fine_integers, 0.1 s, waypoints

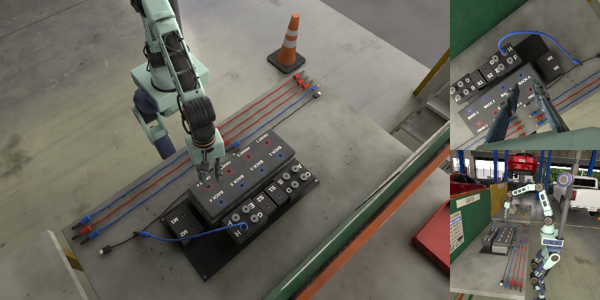R 543 -163 296, 18 -7 -98, -33 -94 0, 32. Base. Camera 881 -370 1161, -39 31 -87, 63 78 -1
54300,-16271,29590,30477,-5237,2957,3239,0,0,0

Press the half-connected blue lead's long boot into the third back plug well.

51271,-22113,29949,31279,-1830,283,3175,12,-20,-1
